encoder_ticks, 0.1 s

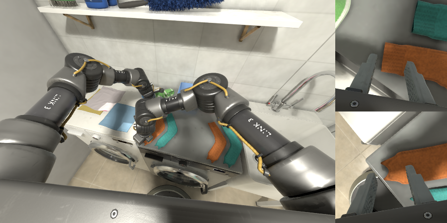R joints 86 -20 -111 86 -60 -14 140, 408 167 349, 15 21 -97, 81 -58 0, 44. L joints 92 13 -126 68 -42 18 79, 641 130 350, 7 -25 -97, -96 -28 0, 42. Torso joints 805. Base. Head 5 50. Camera 127 7 946, 64 6 -77, 9 -100 0
3031,1824,785,3026,1360,1894,3642,44,3100,2199,611,2824,1573,2254,2949,42,805,0,0,2048,2106,2616

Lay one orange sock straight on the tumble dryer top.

3018,1826,790,3022,1353,1878,3634,44,3094,2194,608,2810,1573,2264,2945,42,806,0,0,2048,2106,2616
